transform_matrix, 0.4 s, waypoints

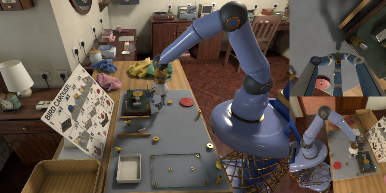R 480 -89 54, 0 0 -100, 29 -96 0, 8, tips 0 -11 146, 11 6 147, -11 7 147. Base. Camera 554 653 648, 0 -81 -58, -100 1 -3
matrix: 0.956 0.292 0.001 0.480 0.292 -0.956 0.000 -0.089 0.001 0.000 -1.000 0.054; gripper: 0.008; thumb: 0.000 -0.011 0.146; index: 0.011 0.006 0.147; middle: -0.011 0.007 0.147
base: 0.000 0.000 0.000

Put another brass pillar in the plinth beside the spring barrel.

matrix: 0.956 0.293 -0.001 0.483 0.293 -0.956 -0.001 -0.095 -0.001 0.000 -1.000 0.092; gripper: 0.000; thumb: 0.000 -0.002 0.142; index: -0.001 0.001 0.141; middle: 0.001 -0.001 0.139
